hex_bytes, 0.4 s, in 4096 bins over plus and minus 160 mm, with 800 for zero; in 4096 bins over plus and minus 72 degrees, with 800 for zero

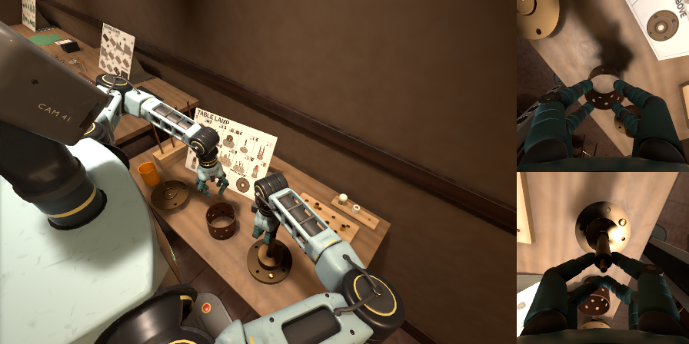R 41 672 373, 0 100 0, -47 0 -88, 15, tips 19 -15 129, 19 16 131, -19 5 127, -19 -5 126. L -147 667 545, 0 100 0, 95 0 33, 27, tips 19 22 131, 19 -21 131, -19 -21 131, -19 21 131. Base. Camera 857, 2 72 69, 100 -2 0

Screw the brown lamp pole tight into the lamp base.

8147BF8017FB8099CFFEF800800800800800800800800800800800800800800800800800800C24800800800800800800800800800800800800800800800
